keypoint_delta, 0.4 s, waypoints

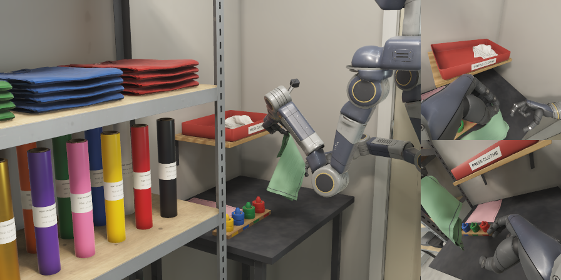R 385 572 1902, -52 50 -69, -80 0 60, 49, tips 15 15 124, 23 79 126, 6 79 125, -10 40 66, -22 39 60. L 266 388 1828, 54 74 40, 58 1 -82, 0, tips 18 -37 124, 24 -45 124, 5 -44 124, -10 -43 56, -22 -42 51. Base. Camera 1490, 0 22 97, 100 2 0

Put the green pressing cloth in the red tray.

R502513494502495495495495501t500500500i500499500m500500500r500500499l500500500 L506492490485496528479496523t499481492i496508496m500507495r500500500l501501500 B500500500
